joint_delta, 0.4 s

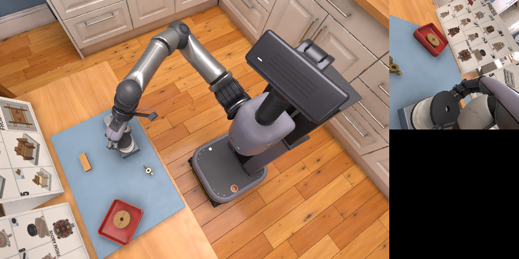R joints 148 59 49 107 -72 -59 13, 499 -181 917, 2 -5 -100, 89 45 0, 50, tips 12 7 105, 20 70 105, 5 69 105, -8 36 47. Torso joints 556. Base. Camera 442 142 1640, -23 -31 -92, -87 49 6

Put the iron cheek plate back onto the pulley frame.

R491507500495508509492486t503535492i498482497m500483495r500500500 B500500500
